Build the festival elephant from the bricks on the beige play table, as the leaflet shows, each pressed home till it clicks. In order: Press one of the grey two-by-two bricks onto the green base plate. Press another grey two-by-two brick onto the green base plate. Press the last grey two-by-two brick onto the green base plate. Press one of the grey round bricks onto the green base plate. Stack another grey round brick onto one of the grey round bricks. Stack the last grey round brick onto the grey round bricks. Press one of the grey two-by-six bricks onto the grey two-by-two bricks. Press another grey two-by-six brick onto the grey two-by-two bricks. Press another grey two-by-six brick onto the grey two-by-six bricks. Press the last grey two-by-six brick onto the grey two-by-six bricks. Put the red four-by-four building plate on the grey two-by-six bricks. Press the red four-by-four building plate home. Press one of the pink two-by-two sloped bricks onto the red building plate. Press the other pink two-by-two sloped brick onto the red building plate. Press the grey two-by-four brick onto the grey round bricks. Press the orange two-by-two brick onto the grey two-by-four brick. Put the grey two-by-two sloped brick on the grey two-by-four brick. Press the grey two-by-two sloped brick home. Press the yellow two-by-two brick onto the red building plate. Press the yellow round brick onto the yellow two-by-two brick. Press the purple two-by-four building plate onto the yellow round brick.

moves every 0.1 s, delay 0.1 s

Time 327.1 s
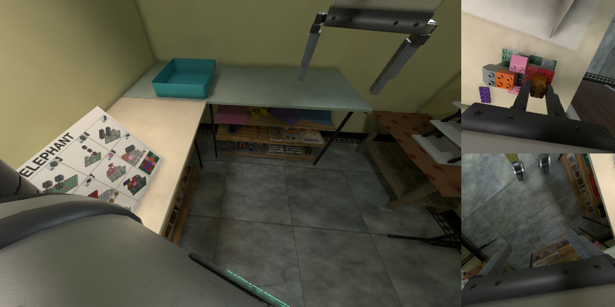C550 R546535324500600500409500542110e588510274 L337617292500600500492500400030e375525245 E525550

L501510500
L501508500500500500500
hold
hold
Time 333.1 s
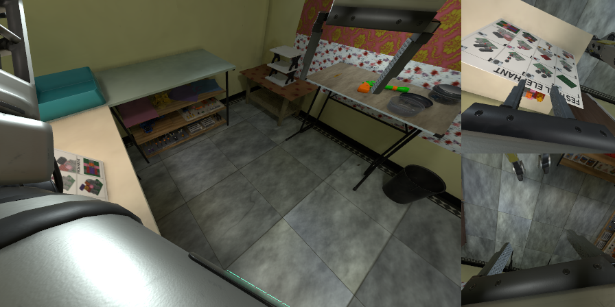C550 R546534323500600500409500542110e588510274 L362561293500600499570499428050e427492321 E525550

B439505421
B442504425
B445504429
B448503434
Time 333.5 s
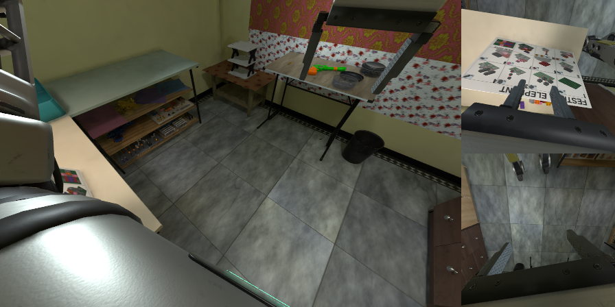C550 R546534323500600500409500542110e588510274 L362561293500600499570499428050e427492321 E525550

B453503439
R499500500 B458502445
B463501452
B469501459
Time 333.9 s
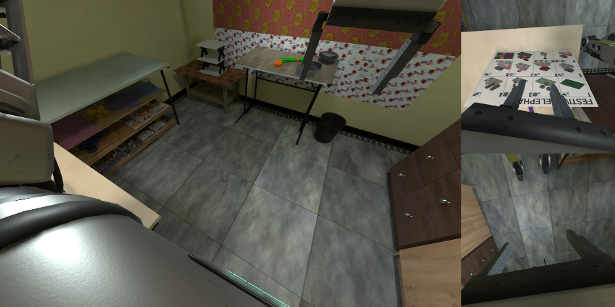C550 R546534323500600500409500542110e588510274 L362561293500600500570499428050e427492321 E525550

L500500500 B475501467
R499500502 L499500500 B480501475
B486500483
R499500501 L499500499 B493500491
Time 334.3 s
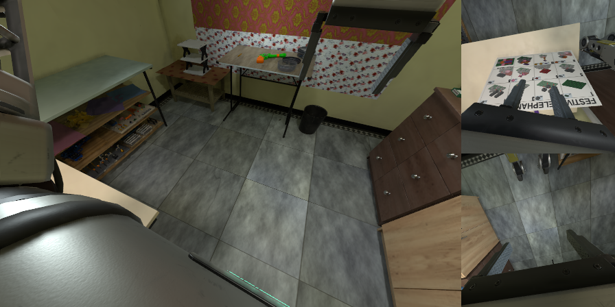C550 R546534324500600500409500542110e588510274 L362561293500600500570500428050e427492321 E525550

B499500501
B501500515
B500500530
B499500544
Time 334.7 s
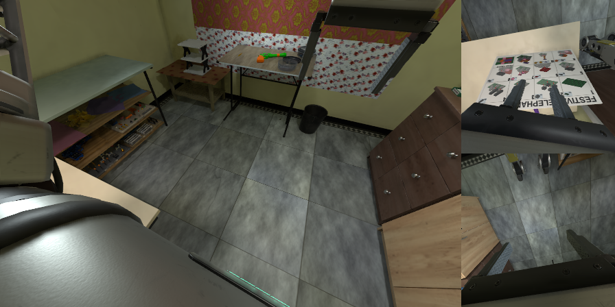C550 R546534324500600500409500542110e588510273 L362561293500600500570500428050e426492321 E525550

R498500499 L499501498 B500500555
L499501499500499500500 B500500565
L500500500 B500500571
R499500500 B500500574
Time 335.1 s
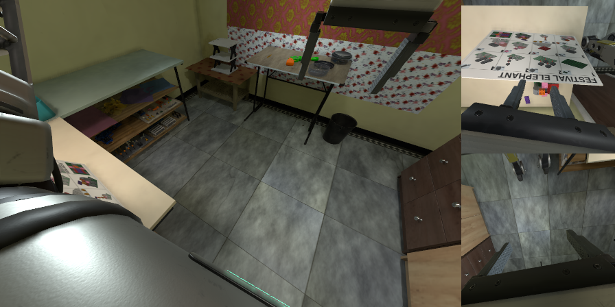C550 R545535324500600500409500542110e588510274 L362561292500600500570500429050e426492321 E525550

B500500574
L500500499 B500500571
B500500564
L500500500 B500500555
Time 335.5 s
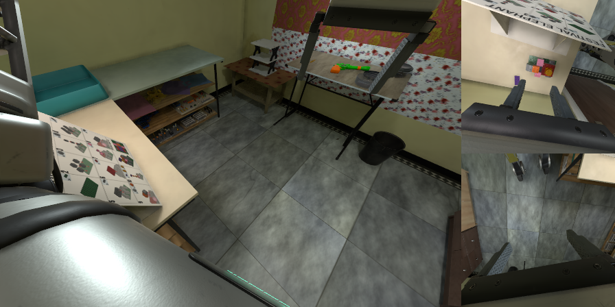C550 R545535324500600500409500542110e588510274 L362561292500600500570500429050e426492321 E525550

B499500543
R501500500 B500500529
L501500501 B500500514
R502500500
